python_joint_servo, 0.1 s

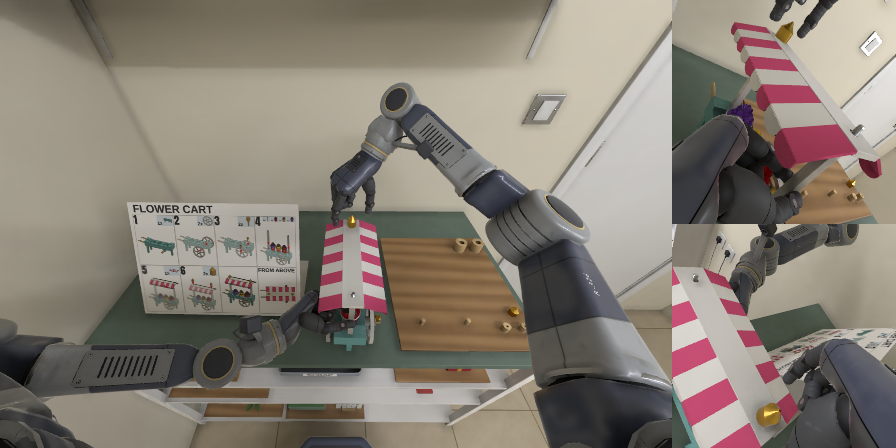R joints 12 94 -67 45 115 -105 -77, 530 -35 267, 0 0 -100, -51 86 0, 50, tips 16 1 125, 15 88 125, 6 44 74, -10 40 66, -21 39 60. L joints 60 74 -132 127 124 24 14, 346 -26 154, -8 -96 -26, -100 8 0, 0, tips 16 -35 124, 18 -55 126, 7 -45 63, -10 -43 56, -22 -42 51. Torso joints 536. Base. Head 0 41. Camera 118 1 605, 75 0 -66, 0 -100 0
right.servo_j([0.211, 1.644, -1.161, 0.793, 2.001, -1.828, -1.344])
right.gripper.move(0.050)
right.move_thumb(0.016, 0.001, 0.125)
right.move_index(0.015, 0.088, 0.125)
right.move_middle(0.006, 0.044, 0.074)
right.move_ring(-0.010, 0.040, 0.066)
right.move_little(-0.021, 0.039, 0.060)
left.servo_j([1.041, 1.295, -2.296, 2.211, 2.156, 0.427, 0.246])
left.gripper.move(0.000)
left.move_thumb(0.016, -0.035, 0.124)
left.move_index(0.018, -0.055, 0.126)
left.move_middle(0.007, -0.045, 0.063)
left.move_ring(-0.010, -0.043, 0.056)
left.move_little(-0.022, -0.042, 0.051)
torso.move(0.536)
base.move(0.000, 0.000, 0.000)
head.move(0.000, 0.721)

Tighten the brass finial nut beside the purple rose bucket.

right.gripper.move(0.035)
right.move_thumb(0.016, 0.012, 0.125)
right.move_index(0.015, 0.076, 0.125)
left.servo_j([1.042, 1.295, -2.295, 2.211, 2.154, 0.426, 0.247])
left.move_thumb(0.016, -0.052, 0.117)
left.move_index(0.019, -0.039, 0.119)
left.move_middle(0.007, -0.045, 0.062)
left.move_ring(-0.010, -0.044, 0.055)
left.move_little(-0.021, -0.042, 0.051)
